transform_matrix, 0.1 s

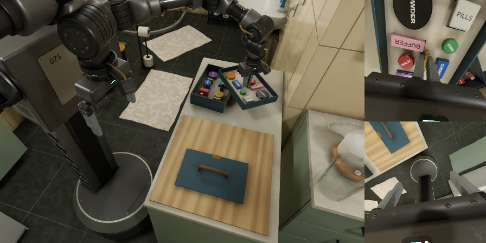R 372 -108 460, 0 0 -100, 0 -100 0, 110. L 528 556 124, 0 0 -100, -65 -76 0, 8. Camera 692 -347 868, -32 56 -77, 86 51 0
right matrix: 1.000 0.002 -0.001 0.372 0.002 -1.000 -0.001 -0.108 -0.001 0.001 -1.000 0.460; gripper: 0.110
left matrix: 0.760 -0.649 0.001 0.528 -0.649 -0.760 -0.003 0.556 0.003 0.002 -1.000 0.124; gripper: 0.008

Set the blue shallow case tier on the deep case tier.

right matrix: 1.000 0.003 0.000 0.371 0.003 -1.000 -0.001 -0.109 0.000 0.001 -1.000 0.460
left matrix: 0.856 -0.518 0.002 0.513 -0.518 -0.856 -0.003 0.555 0.003 0.001 -1.000 0.126; gripper: 0.000
